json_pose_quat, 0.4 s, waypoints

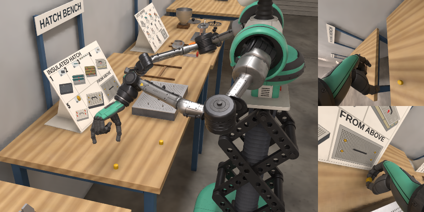R 618 -105 24, 0 1 -100, 86 -51 0, 10, tips 15 36 123, 24 62 125, 6 60 125, -10 40 62, -21 40 56. L 498 476 139, -13 35 -93, -85 -52 -7, 44, tips 15 -6 124, 15 -87 126, 6 -44 74, -10 -40 66, -21 -39 59. Base. Camera 61 1415 831, 22 -85 -48, -96 -26 1
{"right": {"position": [0.618, -0.105, 0.024], "rotation": [0.003, -0.868, -0.496, -0.003], "gripper": 0.010, "thumb": [0.015, 0.036, 0.123], "index": [0.024, 0.062, 0.125], "middle": [0.006, 0.060, 0.125], "ring": [-0.010, 0.040, 0.062], "little": [-0.021, 0.040, 0.056]}, "left": {"position": [0.498, 0.476, 0.139], "rotation": [0.121, -0.861, 0.473, 0.145], "gripper": 0.044, "thumb": [0.015, -0.006, 0.124], "index": [0.015, -0.087, 0.126], "middle": [0.006, -0.044, 0.074], "ring": [-0.010, -0.040, 0.066], "little": [-0.021, -0.039, 0.059]}, "base": [0.000, 0.000, 0.000]}

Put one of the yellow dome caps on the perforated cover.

{"right": {"position": [0.618, -0.105, 0.089], "gripper": 0.000, "thumb": [0.016, 0.045, 0.121], "index": [0.023, 0.056, 0.124], "middle": [0.006, 0.056, 0.123], "ring": [-0.010, 0.041, 0.058], "little": [-0.021, 0.040, 0.053]}, "left": {"thumb": [0.015, -0.005, 0.124], "index": [0.015, -0.088, 0.126]}}
